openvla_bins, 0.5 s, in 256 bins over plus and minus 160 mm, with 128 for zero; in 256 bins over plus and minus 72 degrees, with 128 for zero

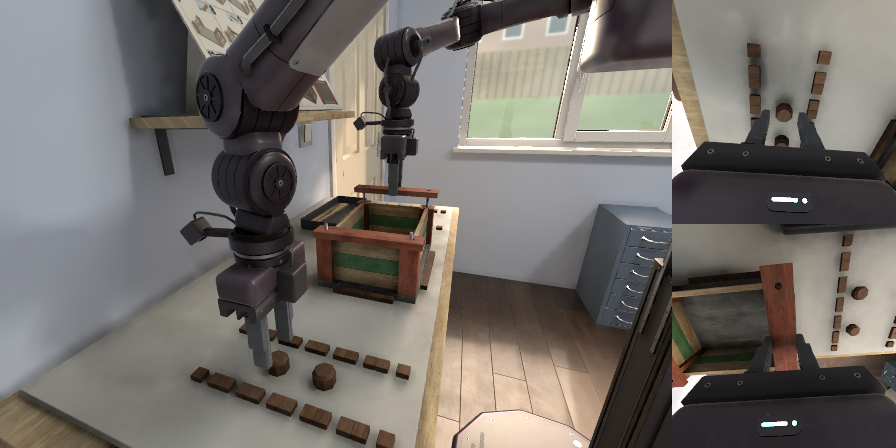R 137 -83 723, 2 94 34, 37 -32 87, 33. L -77 149 390, 3 94 34, 37 -32 87, 40. Camera 323, -3 -94 -34

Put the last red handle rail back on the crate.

128 131 130 128 128 128 0 128 128 128 128 128 128 92
